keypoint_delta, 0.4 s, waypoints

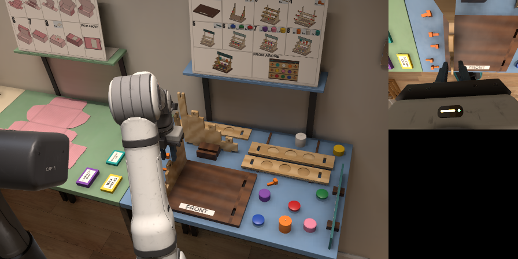R -183 939 948, -1 100 0, 96 0 -27, 25. Base. Camera 1090, -7 66 75, 99 11 0

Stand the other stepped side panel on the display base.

R544497511501501475504501513 B500500500
